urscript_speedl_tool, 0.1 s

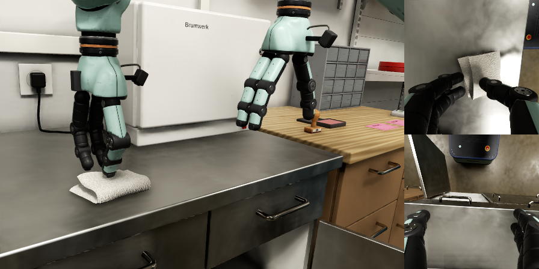R 160 112 646, 0 100 0, -77 0 -63, 152, tips 0 -92 177, 15 90 178, -15 90 178. L -162 196 559, 1 100 0, 67 -1 -74, 27, tips 0 26 177, 15 -24 178, -15 -23 178. Camera 247, 1 24 97, 100 -6 0

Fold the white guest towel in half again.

speedl(in_tool([0.000, 0.000, 0.000, 0.00, 0.00, 0.00]), a=5) # right
rq_move(0) # right
set_thumb([0.000, 0.000, 0.000]) # right
set_index([0.000, 0.000, 0.000]) # right
set_middle([0.000, 0.000, 0.000]) # right
speedl(in_tool([-0.003, -0.008, -0.046, 0.00, 0.00, 0.00]), a=5) # left
rq_move(185) # left
set_thumb([0.000, -0.015, 0.000]) # left
set_index([0.000, 0.010, 0.000]) # left
set_middle([0.000, 0.011, 0.000]) # left
